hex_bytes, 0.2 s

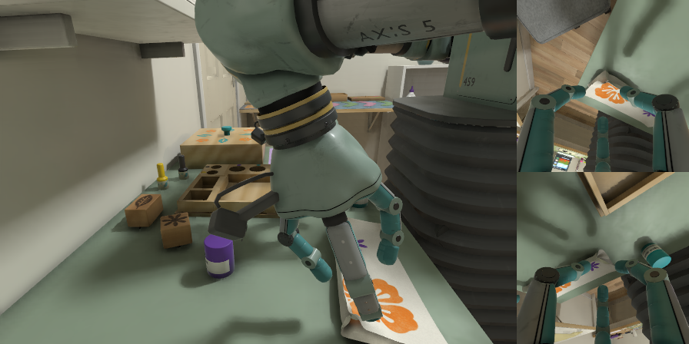R 105 188 410, 35 94 -3, 85 -30 42, 42, tips 0 -29 146, 25 15 146, -25 14 146. L 89 191 222, 36 93 -4, -76 32 57, 58, tips 0 37 146, 32 -19 147, -32 -19 146. Base. Camera 261, -1 35 94, 100 3 0

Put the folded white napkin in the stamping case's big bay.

9B29167D8878853803B3B80080080080080080080080080073284980471A86E6E9975800800800800800800800800800800800800
